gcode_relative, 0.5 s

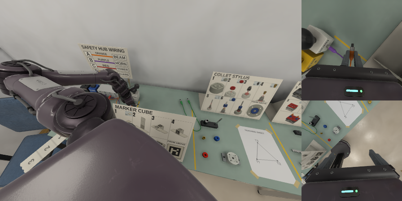R 458 -336 457, 0 0 -100, 0 -100 0, 110. L 296 466 86, 26 -9 -96, -33 -94 0, 13. Base. Head 49 52. Camera 103 58 685, 41 47 -79, 75 -66 0

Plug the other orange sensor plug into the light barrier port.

T2 G91 G1 X-33.2 Y56.4 Z0.1 A-0.4 B-1.8 C30.4 S0.3
